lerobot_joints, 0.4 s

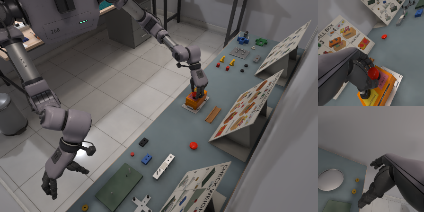R joints 28 1 97 140 111 -111, 562 -289 1039, 11 -1 -99, 5 -100 2, 96, tips 15 -12 123, 26 105 124, 5 106 125, -16 106 122, -40 102 103. L joints -13 42 102 47 -49 -9, 425 448 899, 1 -1 -100, -97 25 -1, 37, tips 15 -20 124, 23 -72 125, 5 -72 125, -12 -43 55, -28 -40 50. Torso joints 576. Base. Camera 988 -228 1720, -55 41 -73, 62 79 -2
{"right_j1.pos": 27.9, "right_j2.pos": 1.2, "right_j3.pos": 97.5, "right_j4.pos": 140.4, "right_j5.pos": 111.1, "right_j6.pos": -110.5, "right_grip.pos": 100, "right_thumb_x.pos": 15.0, "right_thumb_y.pos": -12.0, "right_thumb_z.pos": 123.1, "right_index_x.pos": 25.9, "right_index_y.pos": 105.4, "right_index_z.pos": 124.4, "right_middle_x.pos": 5.0, "right_middle_y.pos": 106.3, "right_middle_z.pos": 125.3, "right_ring_x.pos": -16.1, "right_ring_y.pos": 106.2, "right_ring_z.pos": 121.7, "right_little_x.pos": -39.7, "right_little_y.pos": 102.0, "right_little_z.pos": 103.2, "left_j1.pos": -13.2, "left_j2.pos": 42.4, "left_j3.pos": 102.3, "left_j4.pos": 47.1, "left_j5.pos": -48.8, "left_j6.pos": -8.7, "left_grip.pos": 38, "left_thumb_x.pos": 15.0, "left_thumb_y.pos": -20.4, "left_thumb_z.pos": 124.0, "left_index_x.pos": 22.7, "left_index_y.pos": -72.2, "left_index_z.pos": 125.4, "left_middle_x.pos": 5.0, "left_middle_y.pos": -72.3, "left_middle_z.pos": 125.3, "left_ring_x.pos": -11.8, "left_ring_y.pos": -43.0, "left_ring_z.pos": 55.4, "left_little_x.pos": -27.8, "left_little_y.pos": -40.3, "left_little_z.pos": 50.4, "t1.pos": 575.8, "forward.pos": 0.0, "left.pos": 0.0, "turn_left.pos": 0.0}

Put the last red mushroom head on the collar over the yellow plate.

{"right_j1.pos": 27.9, "right_j2.pos": 1.3, "right_j3.pos": 97.5, "right_j4.pos": 140.5, "right_j5.pos": 111.2, "right_j6.pos": -110.5, "right_grip.pos": 100, "right_thumb_x.pos": 15.0, "right_thumb_y.pos": -12.0, "right_thumb_z.pos": 123.1, "right_index_x.pos": 25.9, "right_index_y.pos": 105.4, "right_index_z.pos": 124.4, "right_middle_x.pos": 5.0, "right_middle_y.pos": 106.3, "right_middle_z.pos": 125.3, "right_ring_x.pos": -16.1, "right_ring_y.pos": 106.2, "right_ring_z.pos": 121.8, "right_little_x.pos": -39.7, "right_little_y.pos": 102.0, "right_little_z.pos": 103.2, "left_j1.pos": -12.8, "left_j2.pos": 42.5, "left_j3.pos": 107.7, "left_j4.pos": 44.0, "left_j5.pos": -50.6, "left_j6.pos": -4.5, "left_grip.pos": 49, "left_thumb_x.pos": 15.0, "left_thumb_y.pos": -15.4, "left_thumb_z.pos": 124.7, "left_index_x.pos": 23.4, "left_index_y.pos": -78.7, "left_index_z.pos": 125.5, "left_middle_x.pos": 5.0, "left_middle_y.pos": -79.8, "left_middle_z.pos": 125.2, "left_ring_x.pos": -11.6, "left_ring_y.pos": -40.9, "left_ring_z.pos": 63.1, "left_little_x.pos": -27.6, "left_little_y.pos": -38.7, "left_little_z.pos": 56.8, "t1.pos": 575.6, "forward.pos": 0.0, "left.pos": 0.0, "turn_left.pos": 0.0}
